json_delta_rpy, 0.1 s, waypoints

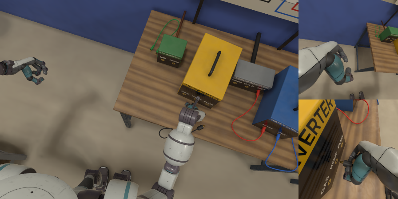R 560 -482 44, 56 26 -79, -26 -85 -47, 8, tips 26 36 133, 26 74 136, 9 56 79. L 542 320 268, -28 -61 -74, -91 -7 40, 13, tips 24 -35 133, 26 -82 135, 9 -55 93. Base. Camera 195 -239 1381, 27 1 -96, 14 -99 3

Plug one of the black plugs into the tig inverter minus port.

{"right": {"position": {"x": -0.9, "y": 0.2, "z": -0.5}, "grip": 0.00, "thumb": {"thumb_x": 3.4, "thumb_y": 19.4, "thumb_z": -8.2}, "index": {"index_x": 4.7, "index_y": -21.5, "index_z": -12.3}, "middle": {"middle_x": 0.0, "middle_y": 0.0, "middle_z": -0.1}}, "left": {"position": {"x": 0.0, "y": -0.2, "z": 0.1}}}
